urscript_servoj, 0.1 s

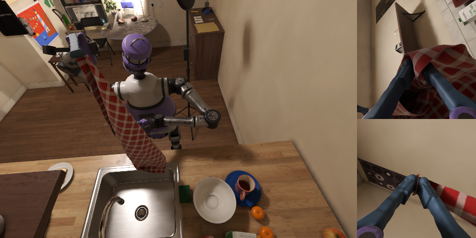R joints 157 5 -114 55 -99 29 152, 554 11 812, 89 36 28, 26 10 -96, 1. L joints 81 35 -94 133 146 49 -7, 420 -49 292, 58 -77 28, 47 4 -88, 2. Torso joints 263. Camera 925 241 1004, -63 -1 -78, 6 100 -6
servoj([2.7388, 0.0931, -1.9926, 0.9544, -1.7275, 0.5051, 2.6495]) # right
rq_move(252) # right
servoj([1.4150, 0.6022, -1.6334, 2.3236, 2.5435, 0.8507, -0.1196]) # left
rq_move(251) # left
set_torso([0.263])

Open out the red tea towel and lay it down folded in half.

servoj([2.7379, 0.0915, -1.9929, 0.9523, -1.7285, 0.5040, 2.6510]) # right
rq_move(255) # right
servoj([1.4510, 0.5973, -1.6356, 2.3352, 2.6123, 0.8397, -0.1608]) # left
rq_move(255) # left
